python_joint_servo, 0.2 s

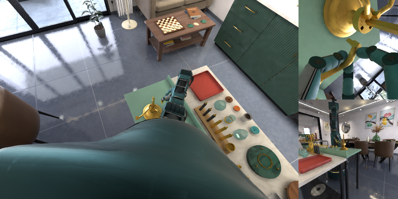R joints 5 35 51 -7 -98 -85, 522 24 914, -7 55 -83, 28 81 51, 13, tips 0 -10 155, 22 12 152, -7 4 153. Torso joints 825. Base. Camera 91 18 1700, 44 13 -89, 28 -96 0
arm.servo_j([0.094, 0.602, 0.888, -0.124, -1.718, -1.485])
arm.gripper.move(0.013)
arm.move_thumb(0.000, -0.010, 0.155)
arm.move_index(0.022, 0.012, 0.152)
arm.move_middle(-0.007, 0.004, 0.153)
torso.move(0.825)
base.move(0.000, 0.000, 0.000)

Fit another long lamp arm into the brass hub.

arm.servo_j([0.057, 0.610, 0.879, -0.138, -1.711, -1.507])
arm.gripper.move(0.000)
arm.move_thumb(0.000, -0.007, 0.153)
arm.move_index(0.020, 0.012, 0.152)
arm.move_middle(-0.005, 0.003, 0.151)
